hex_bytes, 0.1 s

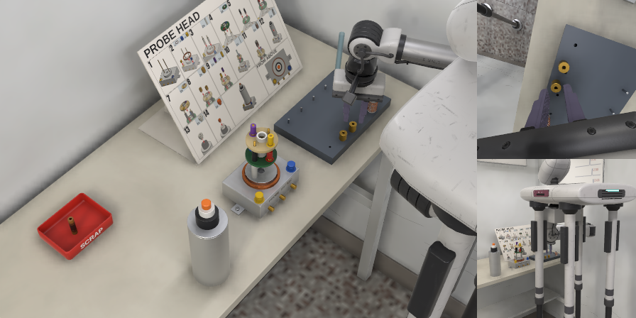R 250 1184 1153, 0 100 0, -99 0 17, 24. Base. Camera 1258, -1 76 65, 100 1 0

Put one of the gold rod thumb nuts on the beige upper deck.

800800822800800800C89800800800
